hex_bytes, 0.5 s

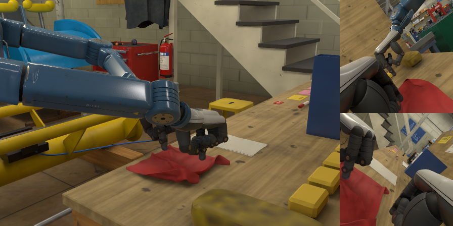R 90 396 932, 21 95 21, 59 -30 75, 0, tips 30 63 114, 24 68 177, 9 62 106, -14 57 94, -32 55 85. L -21 415 1063, 29 86 -41, -53 50 68, 0, tips 30 -63 114, 24 -68 177, 9 -62 105, -14 -57 94, -31 -55 85. Camera 1345, 0 28 96, 100 1 0

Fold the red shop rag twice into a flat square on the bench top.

8A96B589D7907D49D2FFF800800800800800800800800800800800800800800800A0D65CA198E98B696EFFF800800800800800800800800800800800800800800800
